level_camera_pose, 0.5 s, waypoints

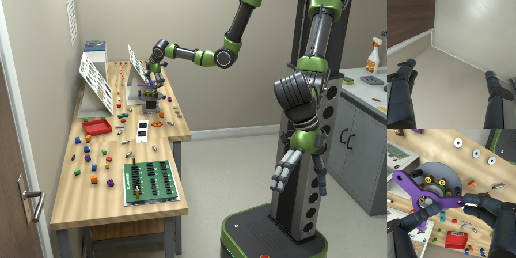R -210 697 1985, -1 100 0, 66 1 -75, 38, tips 0 -28 128, 12 28 131, -12 27 131. L 264 523 763, -15 88 -46, 87 33 35, 126, tips 0 75 145, 12 -74 147, -12 -74 147. Base. Camera 1654, 0 43 90, 100 -1 0
R448674746499600500566501425038t500500500i500500500m500500500 L566631441485588454587533535126t500500500i500500500m500500500 B500500500

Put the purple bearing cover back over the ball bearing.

R448675746499600500566501425023t500506497i500495498m500495498
